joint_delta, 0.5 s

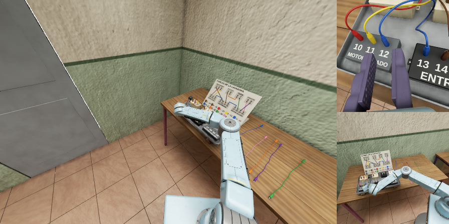R joints 21 86 82 81 62 -102 127, 802 64 155, 79 -42 -44, -47 -88 0, 20. Torso joints 586. Base. Camera 25 190 743, 76 5 -65, 6 -100 0

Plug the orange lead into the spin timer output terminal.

R633450560668732398560500 T498 B500500500
